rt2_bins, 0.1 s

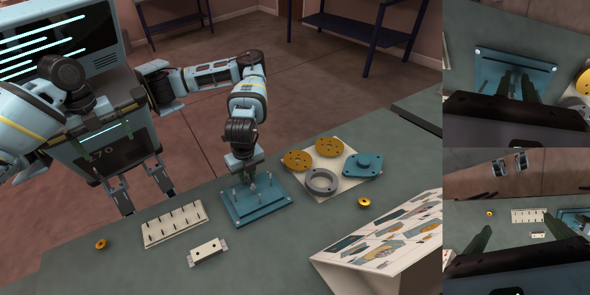R 299 7 298, 0 0 -100, 0 100 0, 110. L 466 323 59, 0 0 -100, 17 98 0, 23. Base. Camera 907 61 676, -68 30 -67, 53 83 -16

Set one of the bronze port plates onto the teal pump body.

0 128 128 128 128 128 128 0 128 128 128 128 128 128 195 128 128 128
